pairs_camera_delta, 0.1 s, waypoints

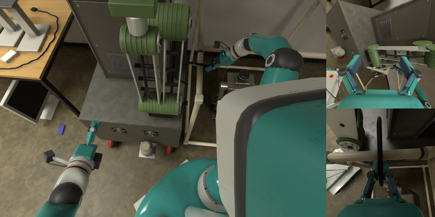R 235 -212 954, -62 29 73, 12 -88 45, 10. L -230 87 631, -1 -54 84, 28 -81 -52, 96. Camera 1573, -2 -44 -90

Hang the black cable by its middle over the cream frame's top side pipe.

R: position x=+5 y=+15 z=+26 rotation rx=+0.0 ry=+0.0 rz=-0.3 grip=-10 | L: position x=+0 y=+0 z=+0
